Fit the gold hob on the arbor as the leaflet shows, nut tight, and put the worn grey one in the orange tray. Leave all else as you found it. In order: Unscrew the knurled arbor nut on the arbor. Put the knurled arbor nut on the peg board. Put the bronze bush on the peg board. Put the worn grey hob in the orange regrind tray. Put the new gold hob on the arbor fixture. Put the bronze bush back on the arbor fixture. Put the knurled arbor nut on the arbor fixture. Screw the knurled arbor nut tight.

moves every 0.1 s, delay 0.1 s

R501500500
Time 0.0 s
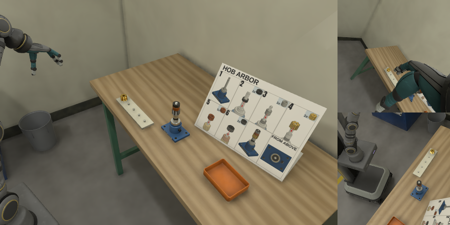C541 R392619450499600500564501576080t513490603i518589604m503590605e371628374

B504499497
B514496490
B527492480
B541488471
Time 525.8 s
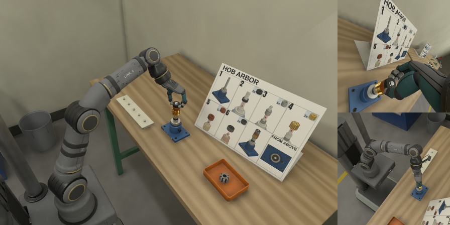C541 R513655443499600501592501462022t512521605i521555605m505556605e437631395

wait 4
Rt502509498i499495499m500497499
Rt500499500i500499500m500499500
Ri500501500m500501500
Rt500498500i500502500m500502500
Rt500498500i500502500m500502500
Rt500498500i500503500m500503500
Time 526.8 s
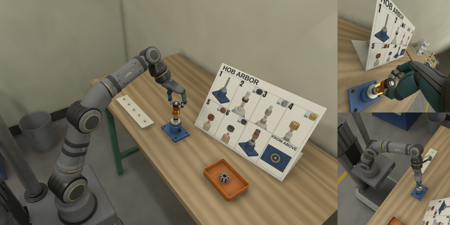C541 R513655443499600501591501458027t512519605i521558606m505559605e438632396

Rt501495500i500506500m500506500
Ri499506500
Rm500503500
Rt500499500i499501500
hold
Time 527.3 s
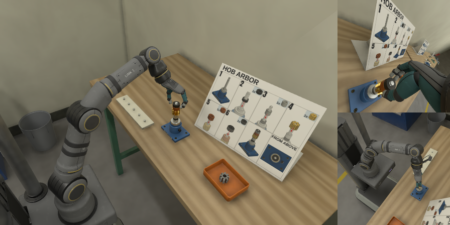C541 R513655443499600501591501458037t513514605i520564606m505564605e438632396

hold
R501499499500499500500
R502499500500496500500
R502500500500491500500
R501500500500486500500
R500500499500482500500
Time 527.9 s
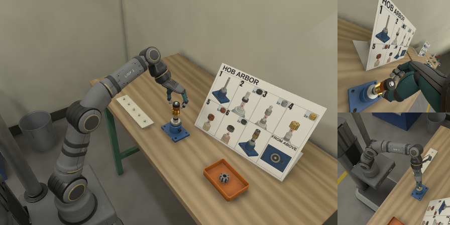C541 R514654443499600501592501462037t513514605i520564606m505564605e438631396

R500500499500479500500
R500500500500477500500
R500500500500476500500
R500500500500476500500
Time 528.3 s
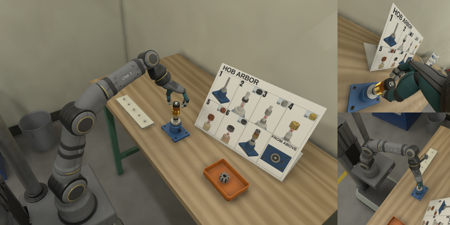C541 R514655443499600501599501484037t513514605i520564606m505564605e435628390

R500500499500476500500
R500499499500476500500
R500499500501476500500
R501500500501476501500
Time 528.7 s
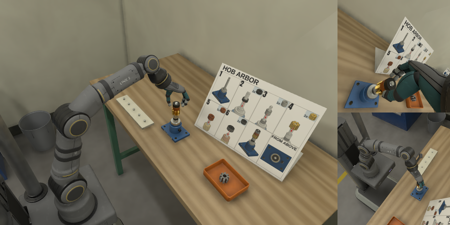C541 R513655443499600500599501512037t513514605i520564606m505564605e432627385

R501500500500476501500
R501500499500477500500
R501500499500477500500
R501499499500476500500
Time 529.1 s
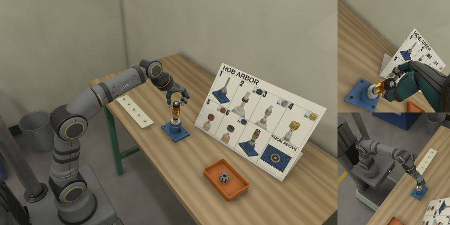C541 R513655443498600500592502539037t513514605i520564606m505564605e431626383

R501500500500476500500
R501500500500476500500
R501500500501476500500
R501500500500476500500
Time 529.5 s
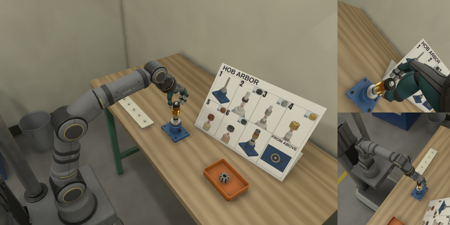C541 R514655443499600499578501563037t513514605i520564606m505564605e432626382

R501500500500476500500
R500500500500476500500
R500500500500476501500
R500500499500477501500
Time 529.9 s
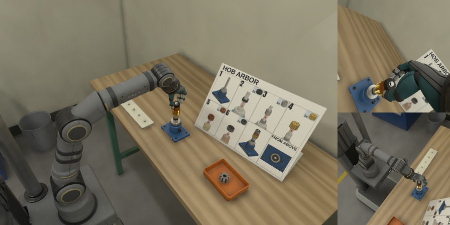C541 R514655444499600499557501582037t513514605i520564606m505564605e435627382

R501500499500478500500
R501500499500481500500
R501500499500485500500
R501500499500490501500
